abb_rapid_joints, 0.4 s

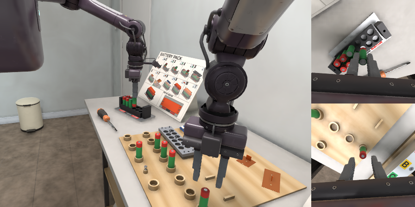R joints 97 61 -120 114 -67 -6 105, 401 -276 104, 0 0 -100, 59 -81 0, 36. L joints 96 50 -119 89 -66 4 -82, 506 308 103, 0 0 -100, -50 -87 0, 17. Torso joints 839. Base. Camera 119 -520 389, 49 81 -34, 86 -50 5
T_ROB_R: MoveAbsJ [97.4,61.0,-119.6,114.1,-67.4,-6.2,105.2], vmax, fine, tool0;
T_ROB_R: g_MoveTo 35.8;
T_ROB_L: MoveAbsJ [96.0,50.0,-118.5,88.6,-66.1,4.2,-81.5], vmax, fine, tool0;
T_ROB_L: g_MoveTo 16.8;
Set_torso [838.9];
Set_base [0.0,0.0,0.0];

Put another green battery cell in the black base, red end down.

T_ROB_R: MoveAbsJ [97.4,61.1,-119.5,114.2,-67.4,-6.2,105.2], vmax, fine, tool0;
T_ROB_L: MoveAbsJ [94.8,49.5,-118.7,87.7,-65.1,3.9,-81.7], vmax, fine, tool0;
T_ROB_L: g_MoveTo 0.0;
Set_base [0.0,0.1,0.0];
